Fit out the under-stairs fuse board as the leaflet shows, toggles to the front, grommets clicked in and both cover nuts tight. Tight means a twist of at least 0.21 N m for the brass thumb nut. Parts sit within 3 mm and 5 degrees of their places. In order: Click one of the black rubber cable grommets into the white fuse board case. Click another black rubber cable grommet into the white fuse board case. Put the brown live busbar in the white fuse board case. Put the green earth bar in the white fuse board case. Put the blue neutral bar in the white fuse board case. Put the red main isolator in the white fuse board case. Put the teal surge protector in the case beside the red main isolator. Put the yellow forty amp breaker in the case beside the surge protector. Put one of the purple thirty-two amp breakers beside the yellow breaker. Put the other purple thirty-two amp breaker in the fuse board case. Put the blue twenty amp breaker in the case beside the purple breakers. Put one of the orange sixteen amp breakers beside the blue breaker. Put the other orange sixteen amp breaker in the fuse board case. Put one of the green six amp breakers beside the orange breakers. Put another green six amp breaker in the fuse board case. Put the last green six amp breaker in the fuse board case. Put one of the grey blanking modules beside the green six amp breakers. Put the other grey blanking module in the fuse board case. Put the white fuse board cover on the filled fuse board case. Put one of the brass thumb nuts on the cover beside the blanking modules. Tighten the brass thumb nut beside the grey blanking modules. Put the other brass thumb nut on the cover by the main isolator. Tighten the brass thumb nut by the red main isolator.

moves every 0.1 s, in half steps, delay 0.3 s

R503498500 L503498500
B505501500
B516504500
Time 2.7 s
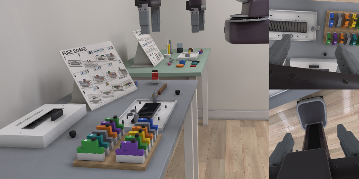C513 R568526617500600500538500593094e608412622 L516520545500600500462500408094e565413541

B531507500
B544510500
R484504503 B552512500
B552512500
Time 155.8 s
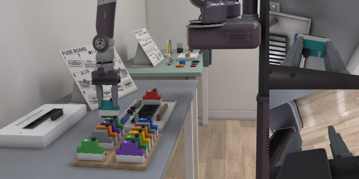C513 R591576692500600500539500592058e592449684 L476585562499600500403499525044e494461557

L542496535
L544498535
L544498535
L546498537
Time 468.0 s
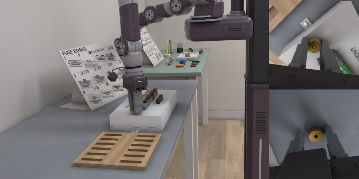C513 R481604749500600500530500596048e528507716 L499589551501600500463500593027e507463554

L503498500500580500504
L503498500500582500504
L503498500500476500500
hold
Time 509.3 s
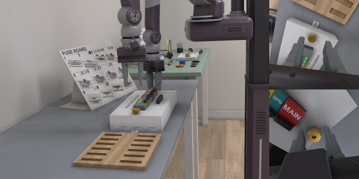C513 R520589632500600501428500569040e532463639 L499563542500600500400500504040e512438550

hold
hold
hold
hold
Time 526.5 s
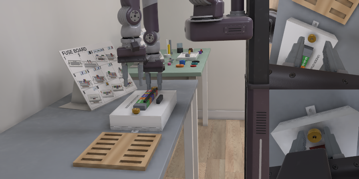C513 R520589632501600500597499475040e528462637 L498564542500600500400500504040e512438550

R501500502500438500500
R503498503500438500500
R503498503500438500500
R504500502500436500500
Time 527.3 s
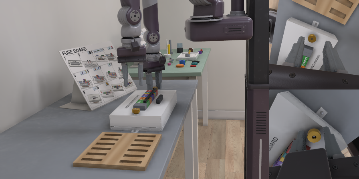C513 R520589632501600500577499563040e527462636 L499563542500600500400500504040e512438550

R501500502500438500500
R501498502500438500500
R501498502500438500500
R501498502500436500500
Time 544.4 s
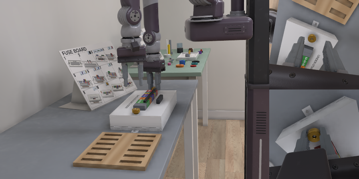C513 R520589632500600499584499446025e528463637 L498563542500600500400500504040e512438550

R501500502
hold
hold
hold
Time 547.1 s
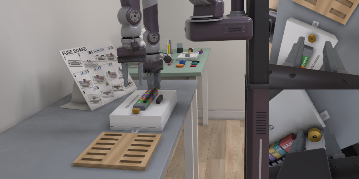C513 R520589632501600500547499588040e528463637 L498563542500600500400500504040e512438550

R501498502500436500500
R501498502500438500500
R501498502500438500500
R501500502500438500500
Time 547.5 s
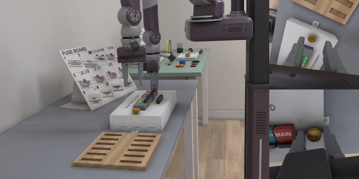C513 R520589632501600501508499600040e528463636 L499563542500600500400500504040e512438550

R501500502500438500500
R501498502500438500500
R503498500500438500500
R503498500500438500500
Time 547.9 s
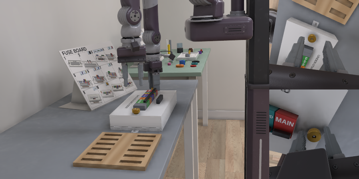C513 R520589632501600501462499593040e528463637 L499563542500600500400500504040e512438550

R501498502498442501500
R503498503498466501500
hold
hold
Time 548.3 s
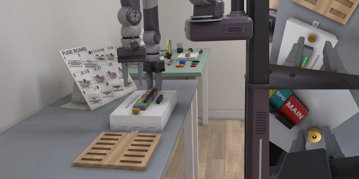C513 R520589632501600501425500566040e528463636 L499563542500600500400500504040e512438550

hold
hold
hold
hold
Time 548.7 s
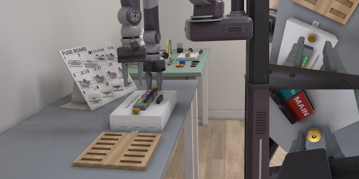C513 R520589632500600501416500554040e528463637 L499563542500600500400500504040e512438550

R503500500500500500494
hold
R501498502500500500494
R501498502500500500494
R504498502500500500494
R504498502500500500494
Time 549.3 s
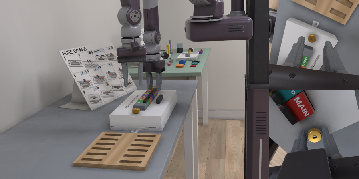C513 R520589632500600501416500554031e528463636 L499563542500600500400500504040e512438550

R503498503500500500494
hold
R503498503501500502494
hold
R503498503500500500500
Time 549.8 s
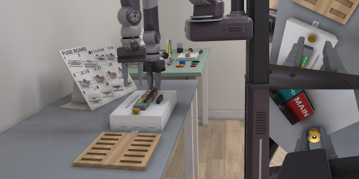C513 R520589632500600501416500554026e528463636 L498563542500600500400500504040e512438550

hold
hold
R503498500
hold
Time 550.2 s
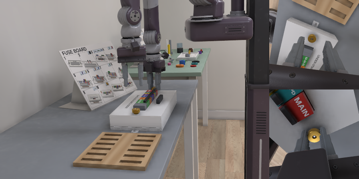C513 R520589632500600501416500554026e528463636 L499563542500600500400500504040e512438550

hold
hold
hold
hold
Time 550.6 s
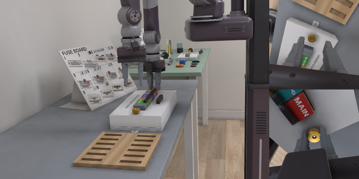C513 R520589632500600501416500554026e528463636 L499563542500600500400500504040e512438550

hold
hold
R503498503
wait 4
R503498503500508500500
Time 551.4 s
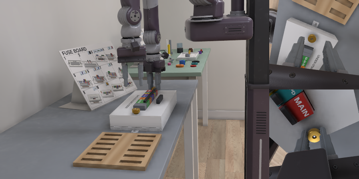C513 R520589632500600501416500554025e528463636 L499563542500600500400500504040e512438550

R504498502500536500500
R503498500500564500500
R504498502500578500500
R504498502500582500500
R504498502500582500500
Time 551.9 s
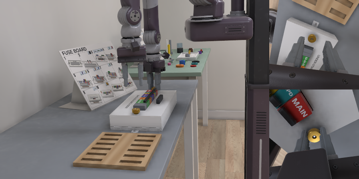C513 R520589632500600501426500568025e528463636 L498563542500600500400500504040e512438550

R504498502500580500500
R504498502500580500500
R501498502500582500500
R501498502500582500500
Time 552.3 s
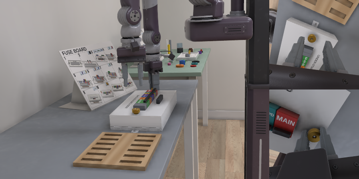C513 R520589632501600501470500595025e527463636 L498564542500600500400500504040e512438550

R501498502500580500500
R501498502498580501500
R503498500501580502500
R504498502501580502500
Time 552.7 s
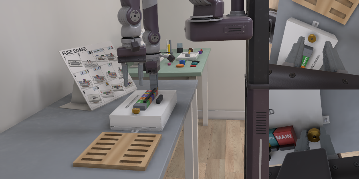C513 R520589632501600500529499596026e527463637 L499563542500600500400500504040e512438550

R504498502500582500500
R504498502498580501500
R504498502498580501500
R504498502500580500500
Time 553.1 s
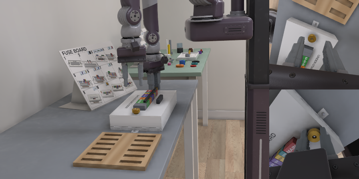C513 R520589632501600500578499562026e527463636 L498564542500600500400500504040e512438550

R503498500500580500500
R503498500500580500500
R501498502500580500500
R501498502500572500500
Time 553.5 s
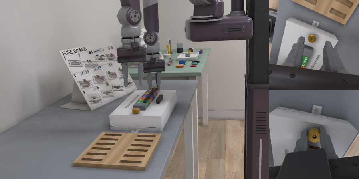C513 R520589632500600499600500508026e528463637 L499563542500600500400500504040e512438550

R501498502500544500500
hold
hold
R501498502500500500514
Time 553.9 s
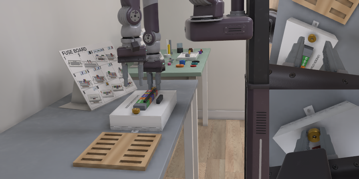C513 R520589632500600499586499448026e528463637 L499563542500600500400500504040e512438550

hold
hold
hold
hold
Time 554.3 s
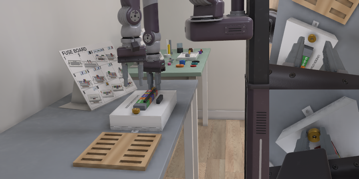C513 R520589632500600499584500446036e528463637 L499563542500600500400500504040e512438550

hold
hold
R504500502
hold
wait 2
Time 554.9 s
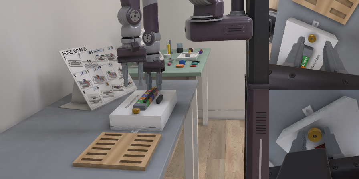C513 R520589632500600500584499446040e528463637 L499563542500600500400500504040e512438550

R501498502498500501494
hold
R504498502500500500494
hold
R504500502500500500494
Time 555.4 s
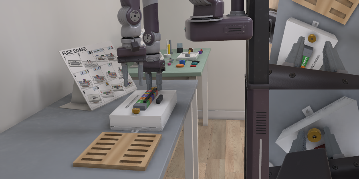C513 R520589632500600499584499446034e528463638 L498563542500600500400500504040e512438550

hold
R501500502500500500494
hold
hold
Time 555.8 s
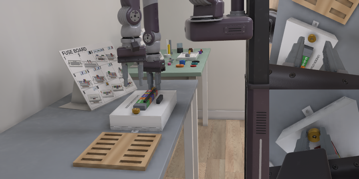C513 R520589632500600499584499446026e528463637 L498563542500600500400500504040e512438550

R501498502
hold
hold
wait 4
R504498502
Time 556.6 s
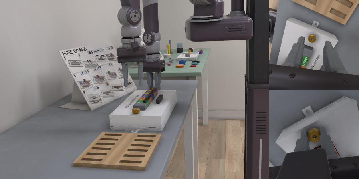C513 R520589632500600499584499446025e528463637 L499563542500600500400500504040e512438550

hold
hold
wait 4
R504498502500502500500
R504498502500514500500
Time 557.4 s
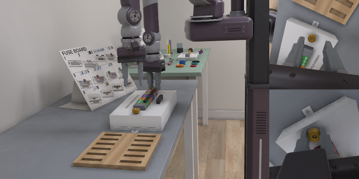C513 R520589632500600499584499446025e528463637 L498563542500600500400500504040e512438550

R504498502500526500500
R504498502500532500500
R504498502500532500500
R504498502500532500500
R504498502500530500500
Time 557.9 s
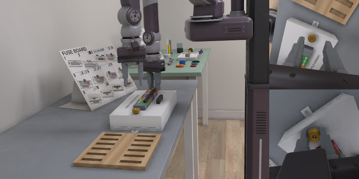C513 R520589632500600499577499436025e528463637 L498563542500600500400500504040e512438550

R504498502500530500500
R504498502500532500500
R504498502500532500500
R504498502500532500500
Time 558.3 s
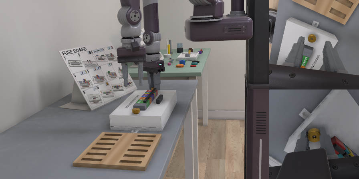C513 R520589632500600499558499418025e528463637 L498563542500600500400500504040e512438550

R504498502500532500500
R504498502500532500500
R504498502500530500500
R504498502500530500500
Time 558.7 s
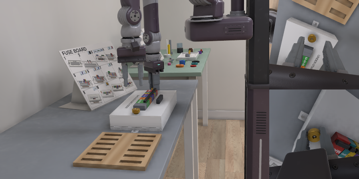C513 R520589632500600499537499407025e528463637 L499563542500600500400500504040e512438550

R504498502500532500500
R504498502500532500500
R504498502500532500500
R504498502500528500500
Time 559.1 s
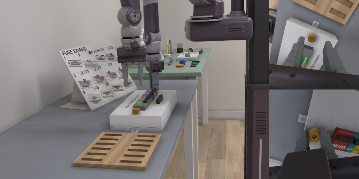C513 R520589632500600499515499401025e528463637 L499563542500600500400500504040e512438550

R504498502500516500500
hold
hold
R504498502500508500500
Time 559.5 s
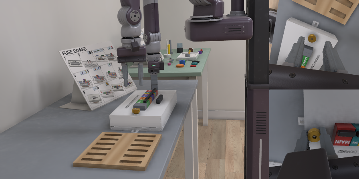C513 R520589632500600499497499400025e528463637 L499563542500600500400500504040e512438550

R504498502500536500500
R504498502500564500500
R504498502499576498500
R504498502499578498500
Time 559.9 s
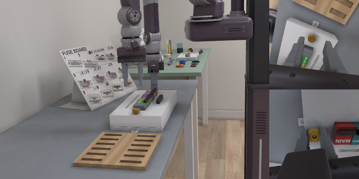C513 R520589632500600499490499400025e528463637 L498563542500600500400500504040e512438550

R504498502500578500500
R504498502500578500500
R504498502500578500500
R504498502499578498500
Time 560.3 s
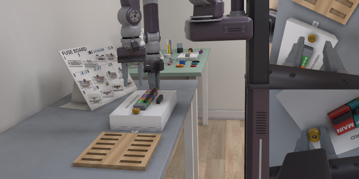C513 R520589632500600499439499421026e528463637 L498563542500600500400500504040e512438550

R504498502499580498500
R504498502500578500500
R504498502500578500500
R504498502500572500500
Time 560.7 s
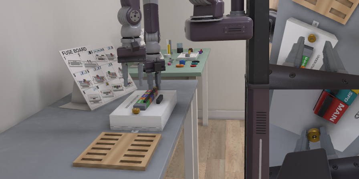C513 R520589632500600499406500467026e528463637 L498563542500600500400500504040e512438550

R504498502499542498500
hold
hold
R504498502500500500500
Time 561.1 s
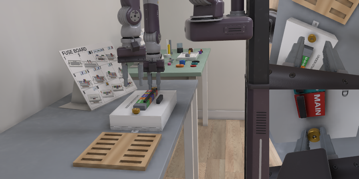C513 R520589632500600499402500521026e528463637 L499563542500600500400500504040e512438550

R504498502500500500514
hold
hold
hold
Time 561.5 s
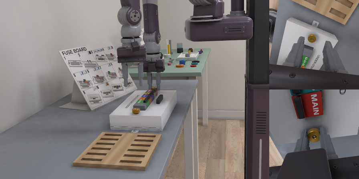C513 R520589632500600499402500522027e528463637 L499563542500600500400500504040e512438550

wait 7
R501500502500494500500
R501500502500472500500
R503498503498450501500
R501498502498438501500
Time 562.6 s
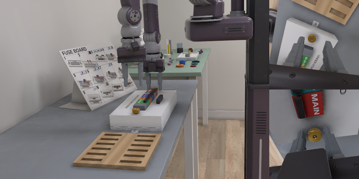C513 R520589632500600499402500522040e527463637 L499563542500600500400500504040e512438550

R503498500501436502500
R503500500501438502500
R503498500498438501500
R503498503500436500500
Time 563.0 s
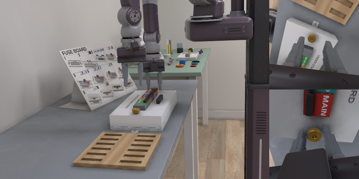C513 R520589632500600499400500491040e527463637 L499563542500600500400500504040e512438550

R503498503500438500500
R503500503500438500500
R503498500498438501500
R503498500500436503500
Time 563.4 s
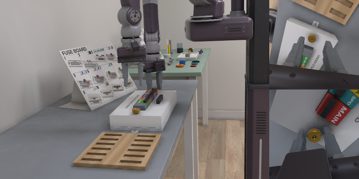C513 R520589632500600499415500447040e528463637 L499563542500600500400500504040e512438550

R501498502500438503500
R503498503500438500500
R503498503500436500500
R503500503500438500500
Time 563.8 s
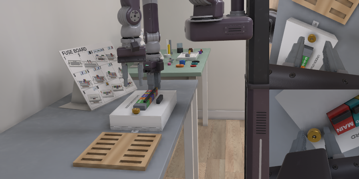C513 R520589632500600499448499415040e528463637 L498563542500600500400500504040e512438550

R501500502498438501500
R503500500500438500500
R503498500501438502500
R504498502501436502500
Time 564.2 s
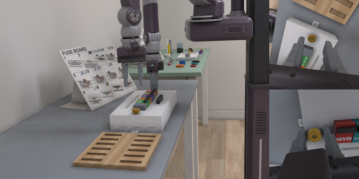C513 R520589632500600499492499400040e528463637 L498563542500600500400500504040e512438550

R503498503498436501500
R503498503498438501500
R504498502500440500500
R503500500500438500500
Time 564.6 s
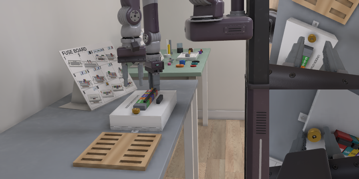C513 R520589632500600500537500407040e528463637 L499563542500600500400500504040e512438550

R503500500500438500500
R501498502498438501500
R504498502498438501500
R504498502500442500500
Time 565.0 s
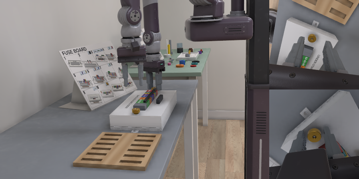C513 R520589632500600500575500434040e528463637 L499563542500600500400500504040e512438550

R504500502500466500500
R503500503500488500500
hold
R503498503
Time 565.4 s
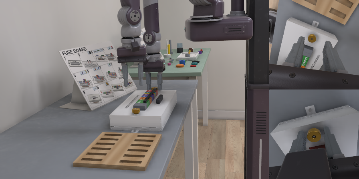C513 R520589632500600500597500477040e528463637 L499563542500600500400500504040e512438550

hold
hold
hold
R503500500500502500494
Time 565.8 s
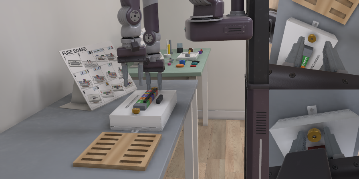C513 R520589632500600500598500479040e528463637 L499563542500600500400500504040e512438550

hold
R501498502
R501498502498500501494
hold
R503498503500500500494
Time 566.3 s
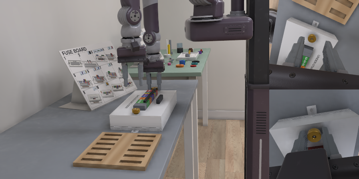C513 R520589632500600500598500478034e528463637 L499563542500600500400500504040e512438550

hold
hold
R501498502
R501498502500500500494
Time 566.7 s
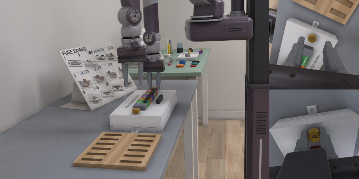C513 R520589632500600499598499478026e528463637 L499563542500600500400500504040e512438550

hold
hold
R504498502
hold
